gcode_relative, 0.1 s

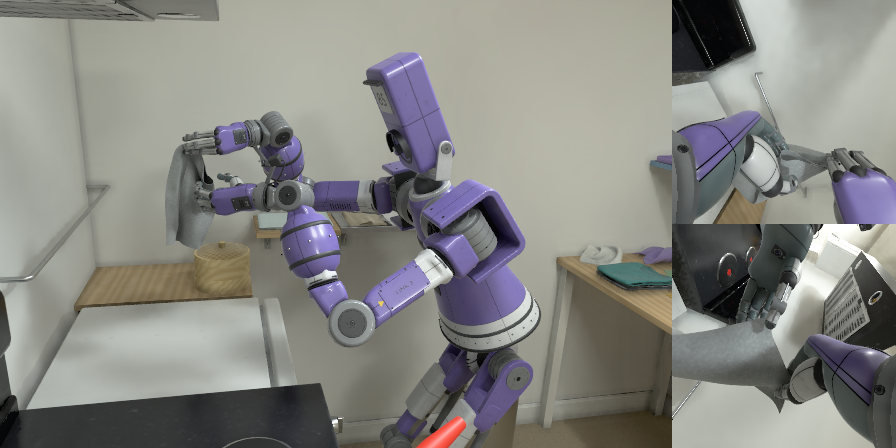R 635 -106 506, 96 -22 -18, 24 97 8, 0, tips 15 41 125, 17 52 126, 5 47 125, -12 47 122. L 588 -49 442, 38 -91 15, -88 -31 36, 37, tips 15 -22 124, 21 -74 125, 4 -75 125, -12 -74 121. Base. Camera 586 1221 724, -21 -93 -29, -98 22 2

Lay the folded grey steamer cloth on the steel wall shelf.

T2 G91 G1 X0.7 Y-1.2 Z0.3 A0.0 B0.0 C0.0 S29.8
T2 M100 (thumb) -0.1 -8.3 -1.8
T2 M100 (index) 0.0 5.3 -1.5
T2 M100 (middle) 0.0 2.5 -1.0
